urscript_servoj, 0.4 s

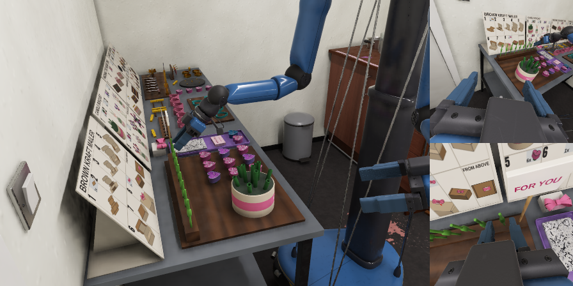R joints 7 4 91 -11 -51 16, 605 -311 117, 67 -23 -71, -33 -95 0, 32. L joints 48 3 102 72 -103 -78, 461 333 256, 60 -72 -34, -77 -64 0, 94. Torso joints 832. Base. Camera 957 647 660, -41 -78 -48, -87 49 -6
servoj([0.1146, 0.0628, 1.5908, -0.1997, -0.8931, 0.2808]) # right
rq_move(167) # right
servoj([0.8450, 0.0519, 1.7853, 1.2620, -1.7988, -1.3636]) # left
rq_move(0) # left
set_torso([0.832])
set_base([0.000, 0.000, 0.0000])

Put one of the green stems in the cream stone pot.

servoj([0.1294, 0.1158, 1.4663, -0.1990, -0.8202, 0.2805]) # right
servoj([0.8459, 0.0513, 1.7860, 1.2625, -1.7995, -1.3638]) # left
